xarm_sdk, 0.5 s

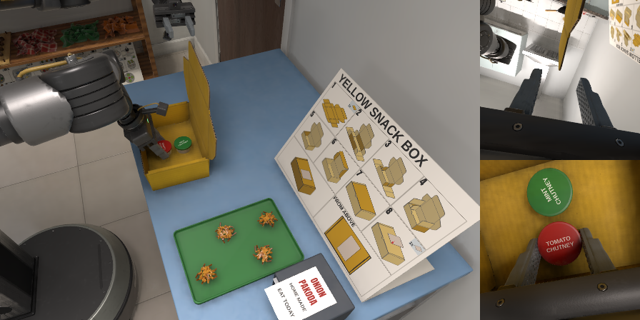R 528 3 826, 37 0 -93, 0 -100 0, 50. L 651 175 1062, 1 -100 0, 100 1 -9, 45. Base. Camera 543 -665 1528, 20 61 -77, 95 -31 0
right.set_servo_cartesian([527.6, 2.6, 825.9, -179.8, -22.0, 0.0])
right.set_gripper_position(386)
left.set_servo_cartesian([650.9, 174.8, 1061.6, -88.7, 84.9, -178.3])
left.set_gripper_position(349)
base.move(0.0, 0.0, 0.0)

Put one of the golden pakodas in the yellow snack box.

right.set_servo_cartesian([527.0, 3.2, 837.6, -179.8, -22.0, 0.0])
right.set_gripper_position(464)
left.set_servo_cartesian([650.8, 174.8, 1061.7, -89.1, 84.9, -178.7])
base.move(0.2, 0.0, 0.0)
